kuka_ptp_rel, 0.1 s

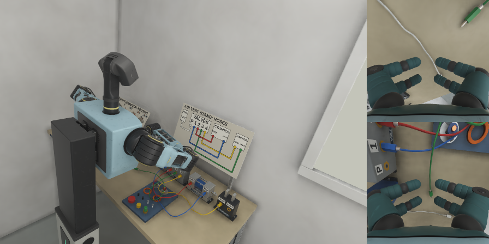R joints 61 7 -83 98 -118 97 77, 353 59 106, -1 -1 -100, -99 -17 1, 22, tips 19 -19 109, 19 19 109, -19 19 109, -19 -19 109. L joints 91 79 -124 135 66 -67 116, 306 277 72, 0 0 -100, -57 -82 0, 22, tips 19 19 109, 19 -19 109, -19 -19 109, -19 19 109. Torso joints 828. Base. Camera -380 -732 856, 72 57 -39, 66 -73 15

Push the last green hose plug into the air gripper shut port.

R: PTP_REL {A1 -0.70, A2 -1.88, A3 -1.30, A4 -2.86, A5 -0.81, A6 -1.64, A7 -1.34}
R: GRIP(22.2)
L: PTP_REL {A1 -1.41, A2 0.98, A3 -0.61, A4 0.67, A5 -2.15, A6 0.79, A7 4.25}
L: GRIP(22.8)
